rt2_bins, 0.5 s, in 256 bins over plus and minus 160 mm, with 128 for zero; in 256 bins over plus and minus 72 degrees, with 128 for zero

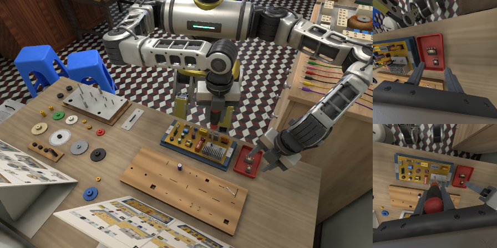R 397 92 171, 0 -1 -100, -18 98 -1, 29. L 440 248 50, -7 -34 -94, 52 79 -32, 50. Base. Camera 838 124 673, -61 -17 -77, -24 97 -2

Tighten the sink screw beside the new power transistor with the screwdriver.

0 127 128 128 128 128 23 254 128 128 128 128 128 128 139 128 128 128
